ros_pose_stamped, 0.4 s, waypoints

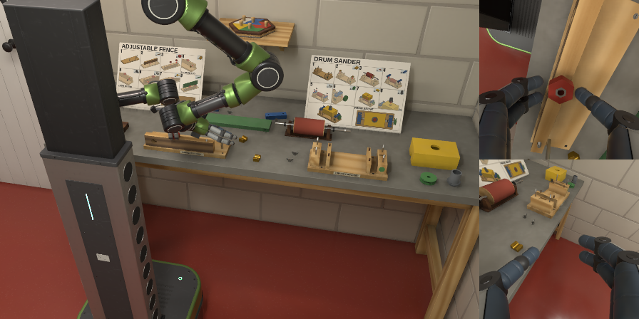R 189 -376 190, 22 -87 -45, -88 -38 30, 50, tips 0 -34 145, 12 33 147, -12 33 147. L 320 -118 89, 0 0 -100, 98 21 0, 40, tips 0 29 145, 12 -28 147, -12 -28 146. Base. Camera -1150 -707 1102, 79 17 -59, 21 -98 -1
right_pose: {position: {x: 0.1889, y: -0.3760, z: 0.1900}, orientation: {x: 0.751, y: -0.401, z: 0.355, w: 0.387}}
right_gripper: {position: 0.0504}
right_thumb: {thumb_x: 0.0000, thumb_y: -0.0344, thumb_z: 0.1453}
right_index: {index_x: 0.0115, index_y: 0.0330, index_z: 0.1465}
right_middle: {middle_x: -0.0115, middle_y: 0.0333, middle_z: 0.1467}
left_pose: {position: {x: 0.3201, y: -0.1178, z: 0.0894}, orientation: {x: -0.627, y: -0.779, z: -0.001, w: 0.001}}
left_gripper: {position: 0.0401}
left_thumb: {thumb_x: 0.0000, thumb_y: 0.0293, thumb_z: 0.1452}
left_index: {index_x: 0.0115, index_y: -0.0281, index_z: 0.1467}
left_middle: {middle_x: -0.0115, middle_y: -0.0278, middle_z: 0.1463}
base: {forward: 0.0000, left: 0.0000, turn_left: 0.000}

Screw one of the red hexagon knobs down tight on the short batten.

right_pose: {position: {x: 0.1889, y: -0.3761, z: 0.1899}, orientation: {x: 0.751, y: -0.401, z: 0.355, w: 0.387}}
right_gripper: {position: 0.0506}
right_thumb: {thumb_x: 0.0000, thumb_y: -0.0345, thumb_z: 0.1453}
right_index: {index_x: 0.0115, index_y: 0.0331, index_z: 0.1465}
right_middle: {middle_x: -0.0115, middle_y: 0.0333, middle_z: 0.1466}
left_gripper: {position: 0.0285}
left_thumb: {thumb_x: 0.0000, thumb_y: 0.0234, thumb_z: 0.1452}
left_index: {index_x: 0.0115, index_y: -0.0205, index_z: 0.1467}
left_middle: {middle_x: -0.0115, middle_y: -0.0219, middle_z: 0.1462}
base: {forward: 0.0000, left: 0.0001, turn_left: 0.000}
